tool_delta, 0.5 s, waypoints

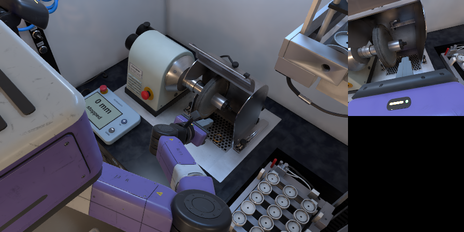R 131 789 606, 59 51 63, 73 0 -68, 0. Camera 982, 1 78 63, 100 -1 0

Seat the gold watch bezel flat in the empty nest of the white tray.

R408501611497491502501
